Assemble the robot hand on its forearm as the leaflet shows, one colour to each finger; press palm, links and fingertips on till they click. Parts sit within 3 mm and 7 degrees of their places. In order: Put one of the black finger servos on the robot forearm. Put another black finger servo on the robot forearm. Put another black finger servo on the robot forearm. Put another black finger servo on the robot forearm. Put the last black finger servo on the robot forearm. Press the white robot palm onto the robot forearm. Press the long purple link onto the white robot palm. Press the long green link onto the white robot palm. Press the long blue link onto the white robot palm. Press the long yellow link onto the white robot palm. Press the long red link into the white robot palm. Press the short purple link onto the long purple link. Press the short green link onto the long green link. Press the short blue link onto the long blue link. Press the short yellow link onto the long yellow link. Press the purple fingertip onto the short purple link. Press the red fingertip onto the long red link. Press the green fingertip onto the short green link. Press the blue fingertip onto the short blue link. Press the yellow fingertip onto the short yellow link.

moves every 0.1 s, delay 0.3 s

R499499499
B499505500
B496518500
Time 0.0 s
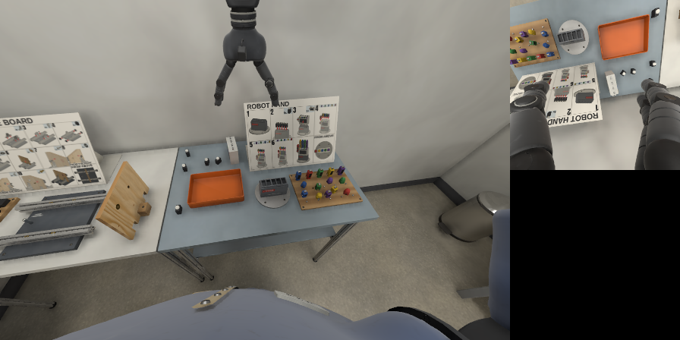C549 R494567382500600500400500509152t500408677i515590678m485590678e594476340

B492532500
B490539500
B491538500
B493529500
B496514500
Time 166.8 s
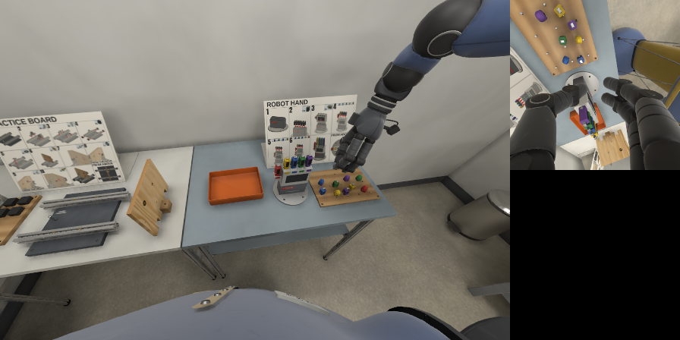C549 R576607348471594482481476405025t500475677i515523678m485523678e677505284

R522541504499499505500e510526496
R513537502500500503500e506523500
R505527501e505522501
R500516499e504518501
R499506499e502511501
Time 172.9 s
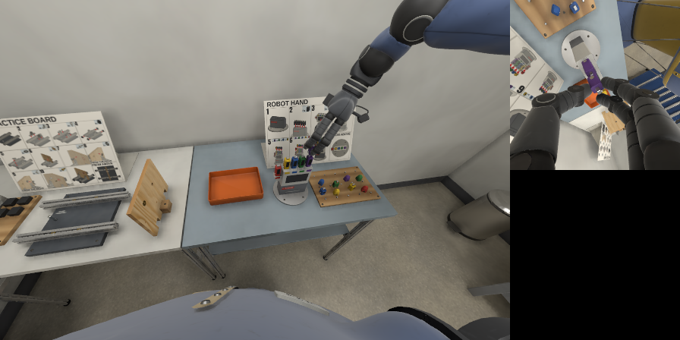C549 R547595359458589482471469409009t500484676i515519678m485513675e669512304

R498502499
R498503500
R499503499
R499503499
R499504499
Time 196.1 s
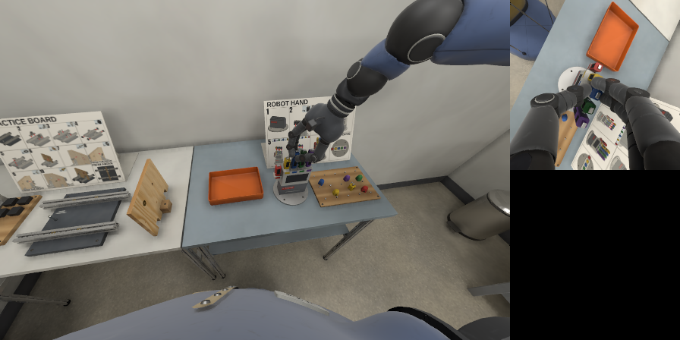C549 R535599354463592511449470581007t500482676i515504675m485519678e667508305

Rt500493500i500515502m500505500
Rt500496500i500515502m500502499
Ri500512502
R499498499i500506501m500499500
R500491499500499500500i500503501
R501484499500497499500
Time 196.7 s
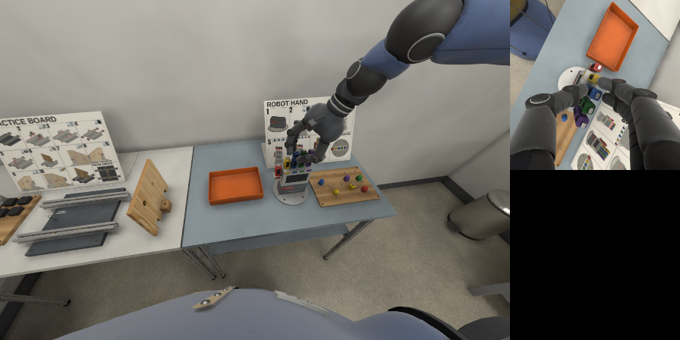C549 R535598353463592511449470581023t500476676i515518677m485524678e667508305

R505482498499492499500e504493490
R509483496499486499500i500501500e504493488
R511486496499483498500
R511489497499482498500
R511492498499482498500
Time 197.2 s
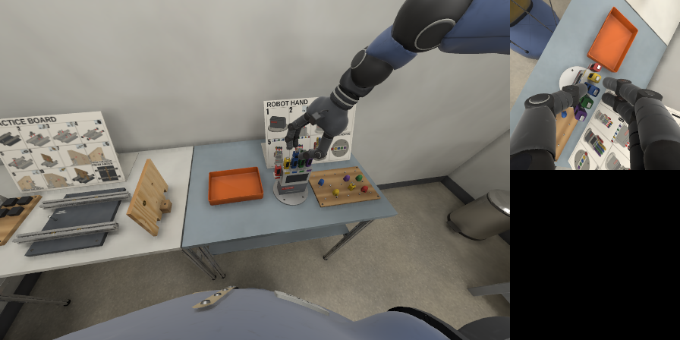C549 R537592353463593507442471576025t500476676i515522678m485523678e668504301

R511494498499482498500
R512496497499482497500
R513497497500482497500e496491500
R513498496500482497500e497491499
R514498497500482497500e495492501
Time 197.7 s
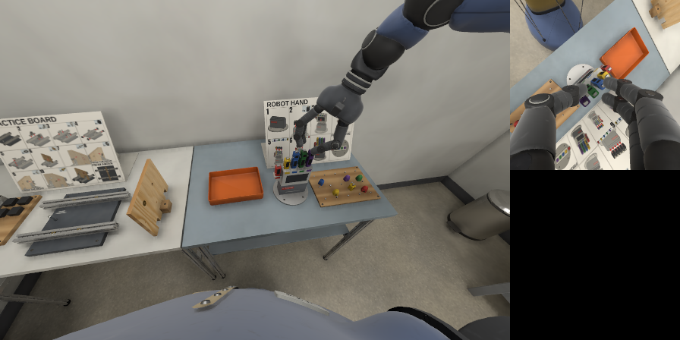C549 R543588352465594494421474555025t500476676i515523678m485523678e667502300

R515501498500482497500e495493502
R516502498500482497500e496493502
R516503498500482497500e493488501
R516504498500482497500e489478498
R517506498501482497500e489480498
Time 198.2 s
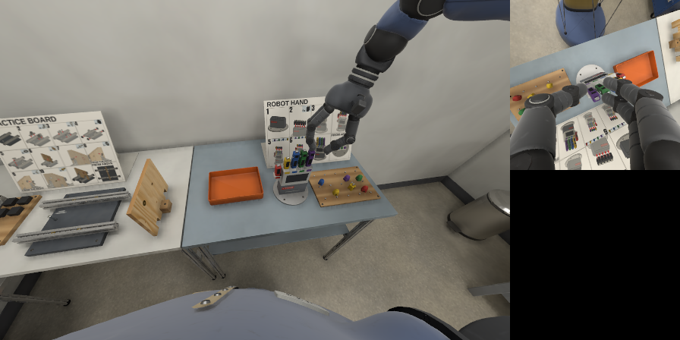C549 R552588350473595483406477524025t500476676i515523678m485523678e665498301

R517507498501482497500e492488501
R518509499501482497500e494494504
R518511500501482498500e494495504
R518512500501482498500e493491502
R517513499502482497500e488483500
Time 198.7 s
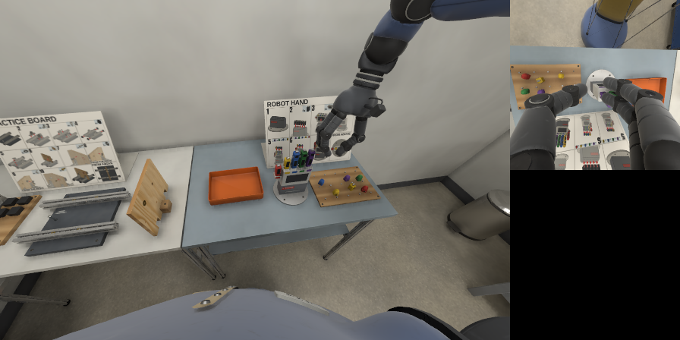C549 R563592349485596476403482486025t500476676i515523678m485523678e660489301

R517513500502482497500e489485500
R517514500502482498500e494494502
R517516501502482498500e498500504
R517517501502482498500e498502505
R517518501502482498500e499503504
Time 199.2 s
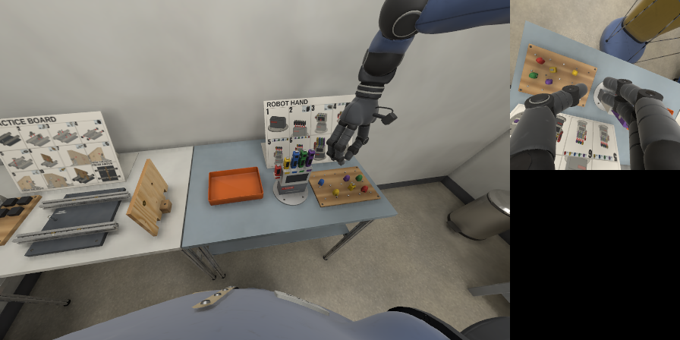C549 R573599350496597475411485456025t500476676i515523678m485523678e655483301

R516518502503482499500e500504503
R515518502503482499500e502506503
R515518502503482499500e503507503
R514519502503482499500
R513519502503482499500e508516503
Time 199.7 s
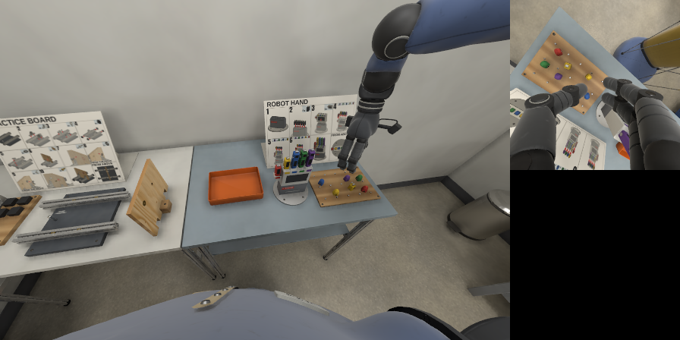C549 R584609351506597478431488428025t500476676i515523678m485523678e654484303

R513519501502483499500e511519502
R513519502502483499500e509515501
R511518502503482499500e507511500
R510518502503482500500e508511499
R510519502503483500500
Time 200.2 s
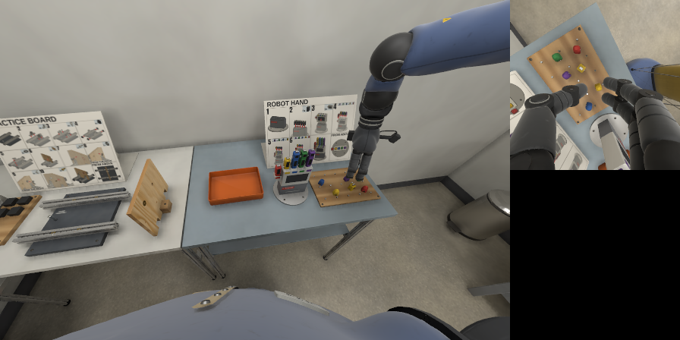C549 R592620353513598485460492409025t500476676i515523678m485523678e657489304

R510520502503484500500
R507518502502488500500
R504513501501492500500
R502506500501496500500
hold
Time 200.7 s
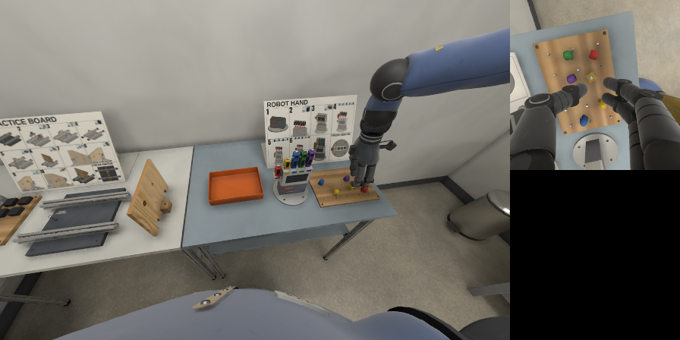C549 R599632355517598495492496400025t500476676i515523678m485523678e661496305

hold
hold
R498505500
R498511500500499500500
R499514500500498500500e505517504
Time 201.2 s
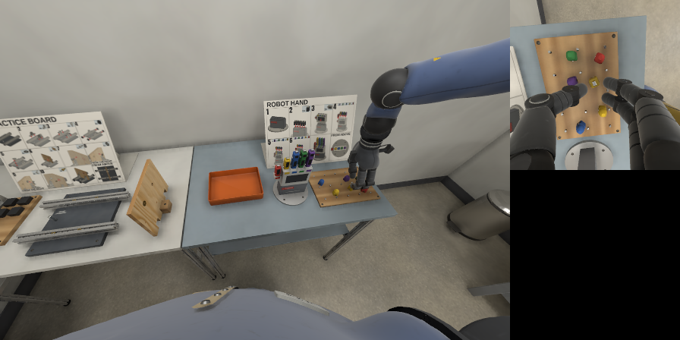C549 R600636356517598497500497400025t500476676i515523678m485523678e662498305

R499514499e510525503
R499512498e508522503
R499509499
R499506499
R499503499
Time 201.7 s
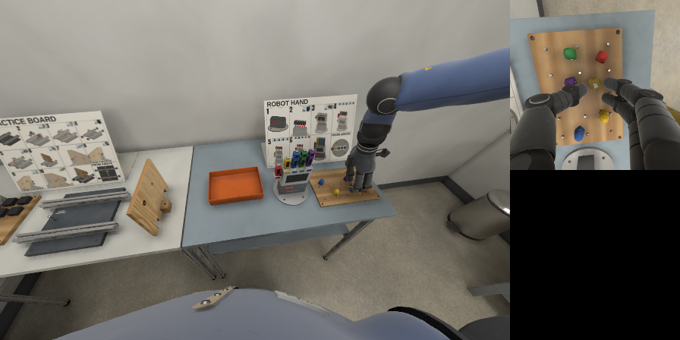C549 R600642356517598497502497400025t500476676i515523678m485523678e664504307

hold
R499499500
Rt500503500i500496500m500495500
Rt500504500i500495500
Rm500495500
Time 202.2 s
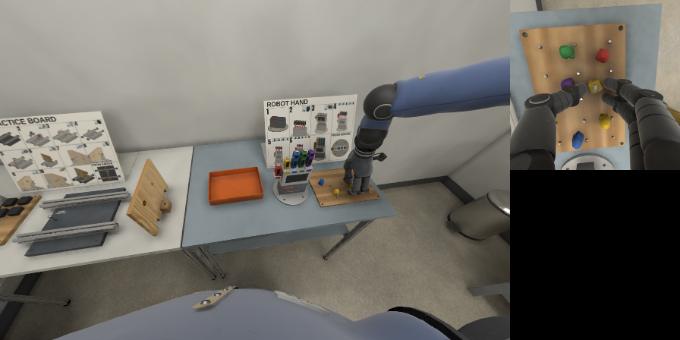C549 R600646356517598497501497400025t500476676i515523678m485523678e664508308

Rt500504501i500495500m500494500
Rt500504501i500495500m500495500
Rt500501500i500499500m500494500
Rt500499500m500494500
Rm500494500
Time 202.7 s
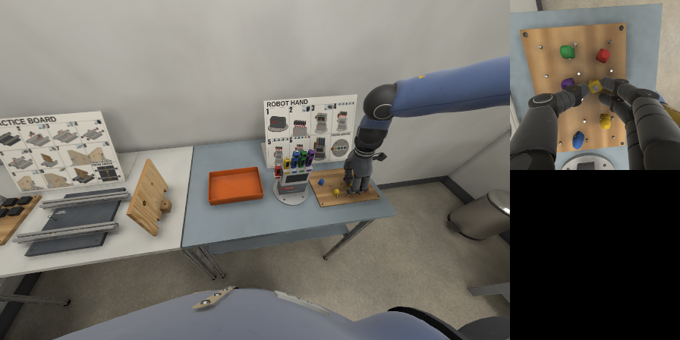C549 R600646356517598497502497400015t500480677i515518678m485516678e664508308

Rm500494500
Rt500505498i500496499m500498499
Rt500509497i500494498m500497498
Rt500511496i500492497m500496497
Ri500491497
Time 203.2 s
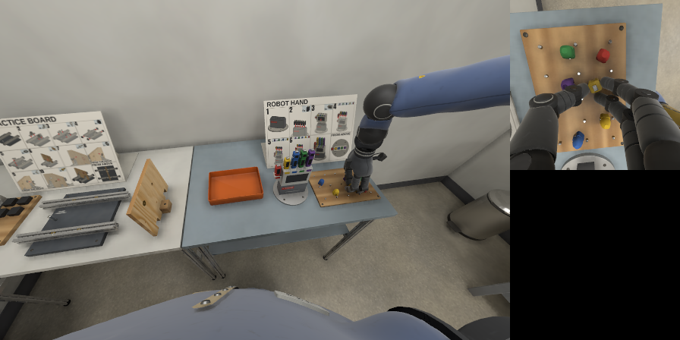C549 R600646356517598497501497400011t500479677i515518678m485508678e664508308

R499497499i500490497
R498491499
R496482499
R490471500500501500500i500489496
R484461500500503500500e492478496
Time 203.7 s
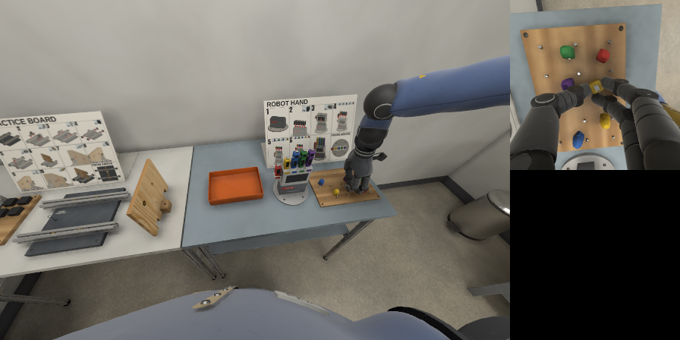C549 R600644356517598497501497400005t500483676i515518678m485504676e664507308

R479455501500504499500e486472499
R475454501499504499500e484473502
R472455501499505500500e483474502
R470455502499505500500e481474503
R468457501499504500500e473465502
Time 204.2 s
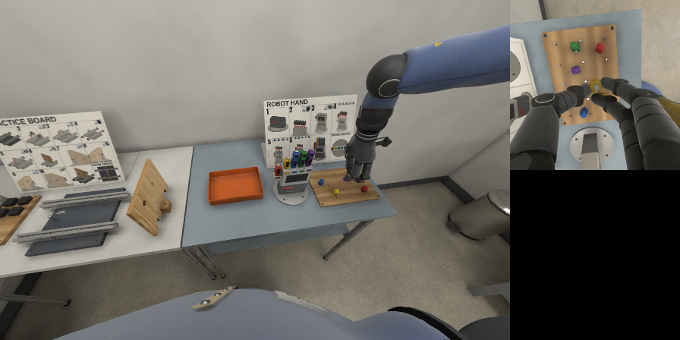C549 R591624356517598497496498400005t500483676i515518678m485504675e659494306

R466458501499504500500e467458500
R464459500499505500500e469465501
R463461500499505500500e473474503
R461465500499505500500e473479507
R458468499499505500500e465472504
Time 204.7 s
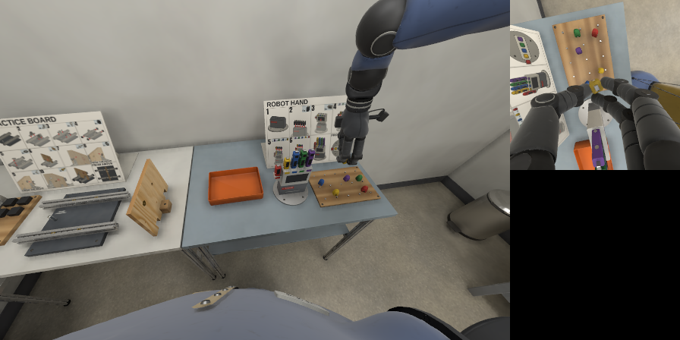C549 R574601357517598495487497401005t500483676i515518678m485504675e643474307

R455472499499505500500e458468502
R452476498499505500500e461477506
R449485497499506500500e465489515
R449495497499507500500e468497521
R452507497499508501500e470505526
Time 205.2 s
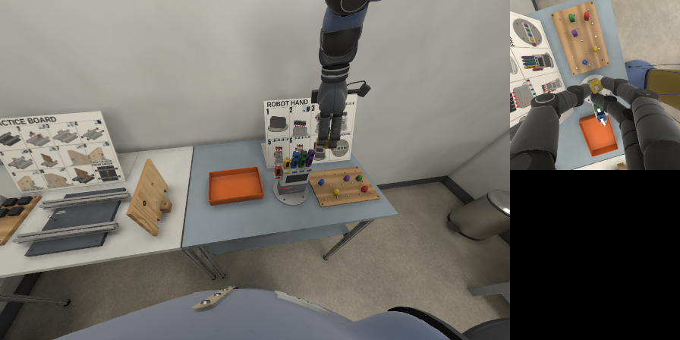C549 R551584357518598492478496403005t500483676i515518678m485504675e622458309

R457518497500508501500
R472524497500505501500
R486524498500502501500
R495518498
R498511498
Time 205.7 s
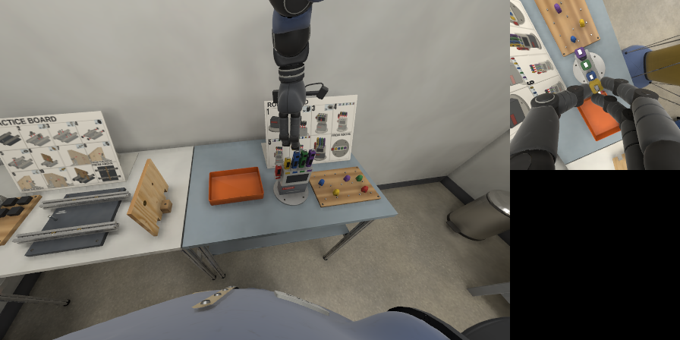C549 R529589355517598490466496406005t500483676i515518678m485504675e608459320

R499504499
hold
hold
hold
R500500499499501500500
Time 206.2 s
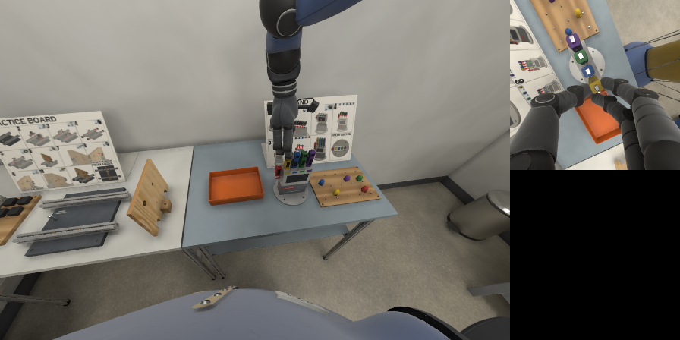C549 R527596355516598489465495406005t500483676i515518678m485504675e606464326

R500500500497502501500
R500501501497502501500
R500502500498501500500
R499502499
R498502499
R498502499e498500501
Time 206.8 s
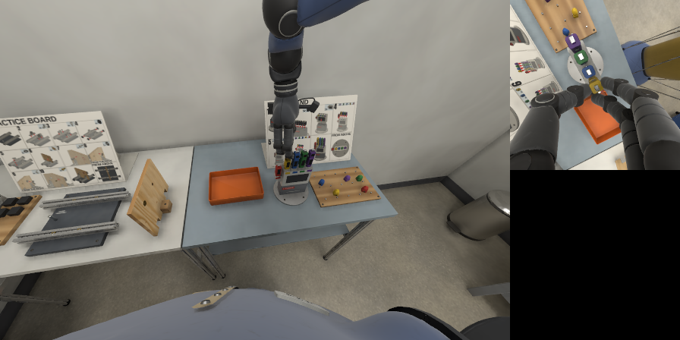C549 R527597355514598485463491408005t500483676i515518678m485504675e607466327

R499502499
R499502499t500507498i500488496
R499503499
R499503499
R499503499
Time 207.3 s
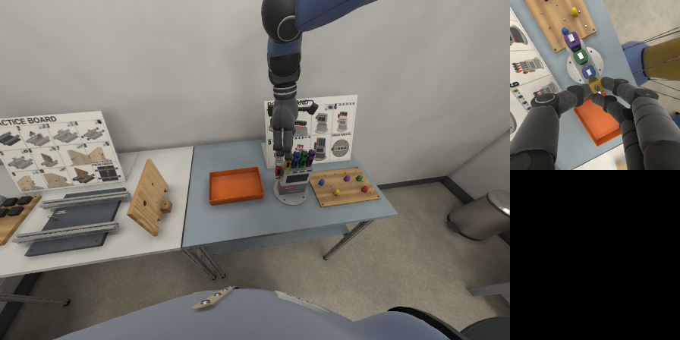C549 R527598355515598485463492408005t500483676i515518678m485504675e606466328

R499503499
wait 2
R499501499t500503499i500494498
R499499499t500499500i500499500
Rt500498500i500501500m500502500
R499499498t500497500i500502500m500503500
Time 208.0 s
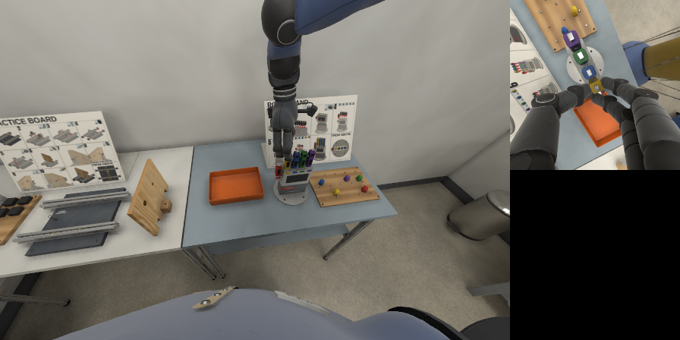C549 R527599356515598485463492407006t500483676i515519679m485504675e606467329

Rt500496500i500503500m500505500
Rt500493500i500506499m500513501
Rt500494500i500504499m500514502
Rt500497500i500501499m500512502
R498497499i500499500m500507501
R498490499m500504501
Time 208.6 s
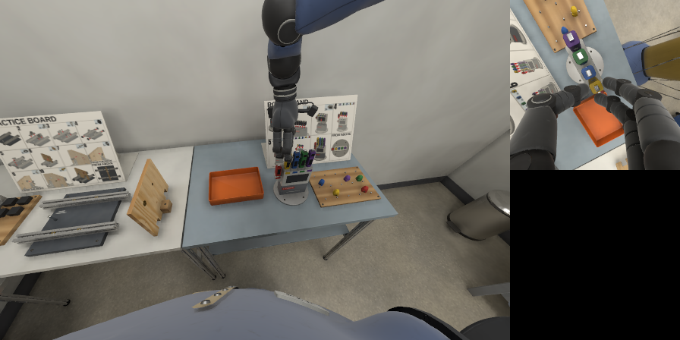C549 R527600355515598485463492407021t500476676i515524678m485515676e606467328

R500482499
R504472499500503500500
R510467499501507501500e517488479
R517473500502511502500m500501500e529494477
R524482500502515503500e539505480
